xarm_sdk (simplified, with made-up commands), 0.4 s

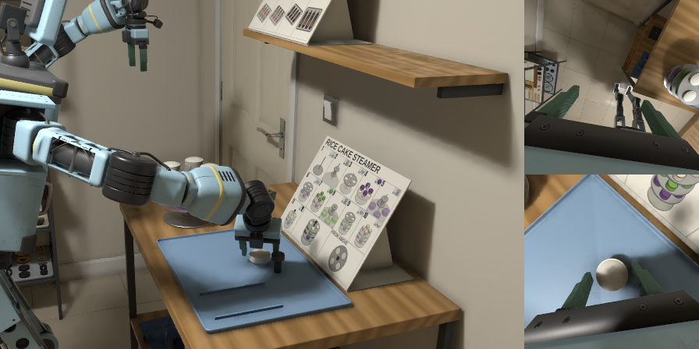R 537 -463 35, 29 40 -87, 80 -60 -1, 69. L 481 310 404, 0 0 -100, 0 -100 0, 110. Base. Camera -163 -1718 725, 46 83 -32, 88 -48 2
right.set_servo_cartesian([537.1, -463.3, 35.2, -179.4, -29.9, 53.0])
right.set_gripper_position(537)
left.set_servo_cartesian([480.8, 309.6, 403.5, 179.9, -0.1, 0.0])
left.set_gripper_position(850)
base.move(0.0, 0.0, 0.0)

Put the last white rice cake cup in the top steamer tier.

right.set_servo_cartesian([537.0, -463.6, 35.2, -179.3, -29.9, 52.5])
right.set_gripper_position(390)
left.set_servo_cartesian([480.9, 309.5, 403.4, 179.9, -0.1, 0.0])
base.move(0.0, -0.1, 0.0)
